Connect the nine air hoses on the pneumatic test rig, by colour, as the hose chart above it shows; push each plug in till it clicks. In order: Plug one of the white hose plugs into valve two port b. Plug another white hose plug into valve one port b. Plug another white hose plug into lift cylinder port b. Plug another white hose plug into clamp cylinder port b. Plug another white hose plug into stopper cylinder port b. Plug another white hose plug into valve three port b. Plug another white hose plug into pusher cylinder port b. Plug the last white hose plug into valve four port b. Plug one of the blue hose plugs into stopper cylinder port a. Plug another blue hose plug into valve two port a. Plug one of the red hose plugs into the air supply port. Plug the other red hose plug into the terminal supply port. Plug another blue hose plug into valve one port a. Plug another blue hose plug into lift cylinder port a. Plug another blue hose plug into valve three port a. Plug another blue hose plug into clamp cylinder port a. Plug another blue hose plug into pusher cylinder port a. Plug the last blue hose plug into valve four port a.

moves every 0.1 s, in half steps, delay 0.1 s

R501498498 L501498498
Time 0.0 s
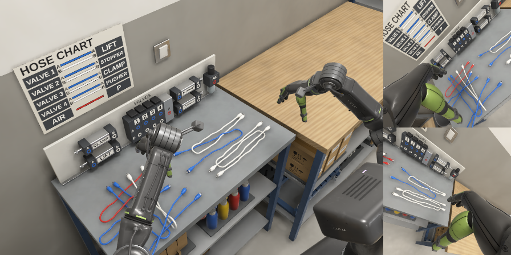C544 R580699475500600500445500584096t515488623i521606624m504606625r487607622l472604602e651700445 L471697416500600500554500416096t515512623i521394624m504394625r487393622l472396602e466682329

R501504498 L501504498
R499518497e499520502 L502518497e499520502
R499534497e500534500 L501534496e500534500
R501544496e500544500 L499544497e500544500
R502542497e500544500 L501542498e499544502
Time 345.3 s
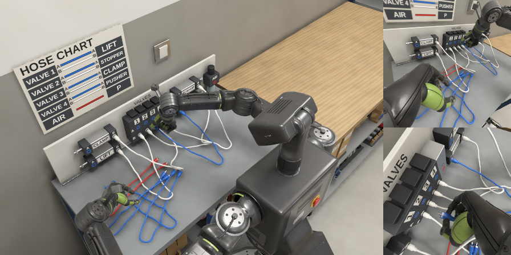C544 R450756509431572493555559559002t518534606i518557608m507545563r490543556l478542551e543719505 L444740413559574532548500412014t515473625i515432625m506456575r490460566l479461559e470720316

R481524528494508508500e486502488
R486510517e491492489
R493502510t502514493i503485491e490490490
R499500504t502513493
Rt501508496i502489494m500501499r500501499l500500499
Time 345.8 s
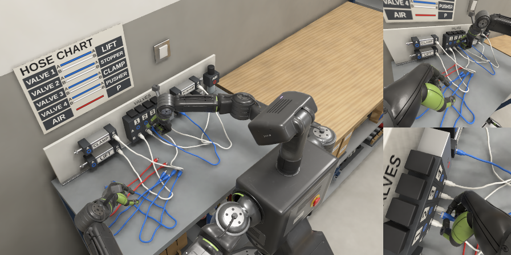C544 R445761514427568494555564553002t518534606i519557608m507545563r490543556l478542551e542718503 L444740413559574532548500412014t515473625i515432625m506456575r490460566l479461559e471719316

Rt501506497i501491495
Rr500500499
Rl501500500
Rm500499501
hold
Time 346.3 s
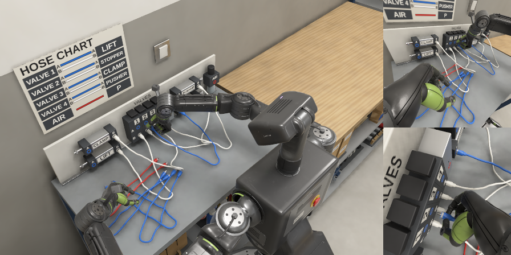C544 R445761514427568494555564553003t518533606i518557608m507545563r490543555l478542550e542718503 L444740413559574532548500412014t515473625i515432625m506456575r490460566l479461559e470719316

R503498499
hold
hold
hold
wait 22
R498500503495498497500
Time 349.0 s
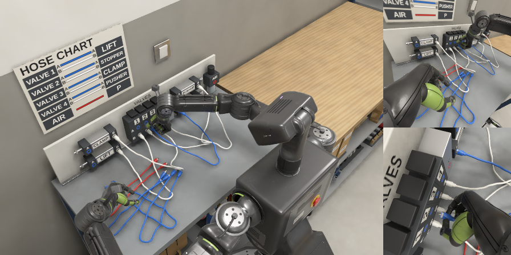C544 R445761514427568494555564553003t518533606i518557608m507545563r490543555l478542550e542718503 L444740413559574532548500412014t515473625i515432625m506456575r490460566l479461559e470719316

R493504507492498494500
R491504506491498492500
R493504507493498493500
R495500507495498497500
R497498508
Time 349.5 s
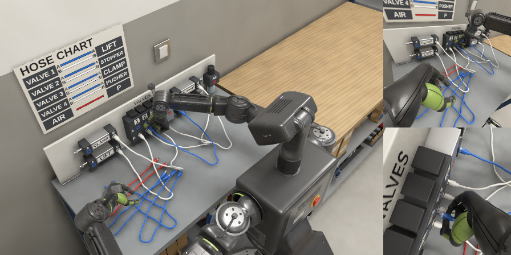C544 R442763516431572488558564550003t518533606i518557608m507545563r490543555l478542550e536717495 L444740413559574532548500412014t515473625i515432625m506456575r490460566l479461559e470719316

R499494504
R502492504t500507496i502490495
R502492504t501509495i503488493
R501492503t501511494i503487492
R501490503t502513493i501485491
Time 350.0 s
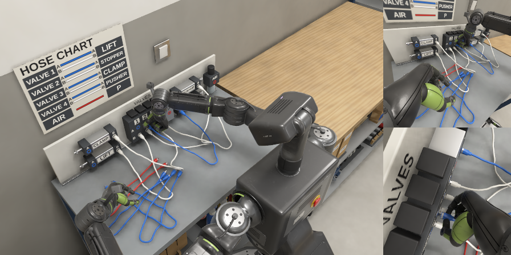C544 R442762517432572487558564550002t516534606i523557608m507545563r490543555l478542550e535716493 L445740413559574532548500412014t515473625i515432625m506456575r490460566l479461559e470719316

R501490503t503516491i498484491
R504492505t504518490i502482490
R504490505
R504490505i503483489
R502490504t505518489i503482489
